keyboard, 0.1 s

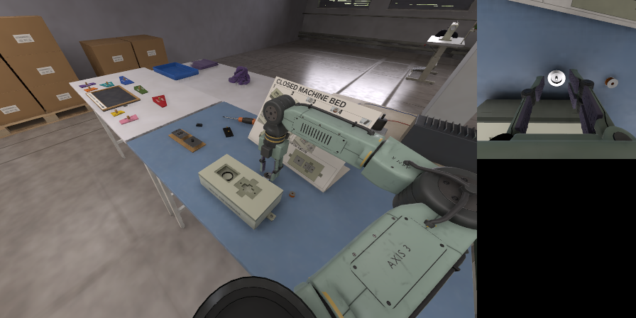R 114 467 448, 0 100 0, 73 0 -68, 44. Base. Head 12 42. Camera 504, 0 67 74, 100 0 0

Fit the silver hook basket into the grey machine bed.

> f3
